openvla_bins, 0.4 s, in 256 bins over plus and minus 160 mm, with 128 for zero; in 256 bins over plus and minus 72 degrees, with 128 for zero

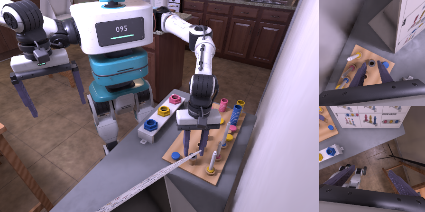R -308 -1 611, 0 78 62, -89 29 -36, 128. L 119 158 687, 0 83 56, -100 3 -4, 42. Base. Camera 626, 0 -78 -62

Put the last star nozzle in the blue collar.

128 128 128 128 128 128 255 129 134 132 128 128 128 83 128 128 128
